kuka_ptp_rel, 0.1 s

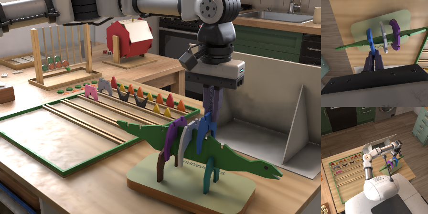R joints 17 97 90 78 82 91 79, 576 -498 186, 0 0 -100, -10 100 0, 5. Torso joints 650. Base. Camera -56 -838 487, 74 56 -37, 60 -80 0

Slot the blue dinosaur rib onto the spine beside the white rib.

PTP_REL {A1 0.02, A2 -0.06, A3 0.05, A4 0.04, A5 0.05, A6 -0.06, A7 -0.05}
GRIP(0.2)
